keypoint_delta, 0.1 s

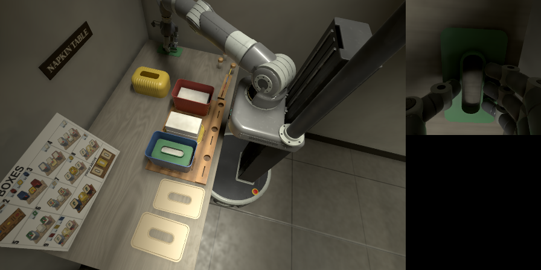R -172 807 1116, 0 100 0, 23 0 97, 32, tips 0 -30 175, 30 24 178, 0 24 178, -30 24 178. Base. Camera 836, 6 88 48, 100 -7 0

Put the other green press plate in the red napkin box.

R500481499504500513497500485t500509497i500495499m500495499r500495499 B500500500
